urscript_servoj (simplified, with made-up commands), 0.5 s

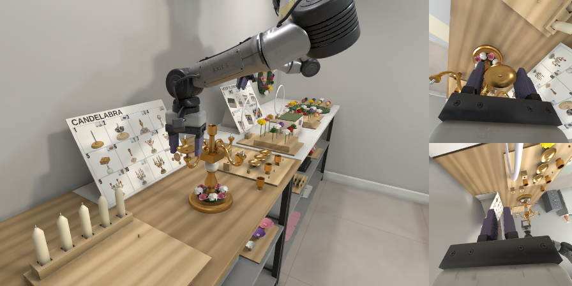R joints -38 23 12 140 52 -79 -49, 222 -255 300, 28 49 -82, -86 50 0, 15. L joints 26 63 -55 96 61 -69 -73, 415 431 220, 0 1 -100, 97 -22 0, 57. Torso joints 633. Base. Camera 333 1071 473, 1 -94 -34, -100 -2 2
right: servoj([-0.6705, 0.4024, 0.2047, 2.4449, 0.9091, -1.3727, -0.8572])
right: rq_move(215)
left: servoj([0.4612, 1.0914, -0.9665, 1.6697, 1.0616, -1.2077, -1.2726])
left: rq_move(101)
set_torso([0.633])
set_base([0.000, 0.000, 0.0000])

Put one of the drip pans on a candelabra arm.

left: servoj([0.4560, 1.0829, -0.9700, 1.6594, 1.0541, -1.1992, -1.2729])
left: rq_move(117)
set_base([0.000, 0.000, 0.0003])
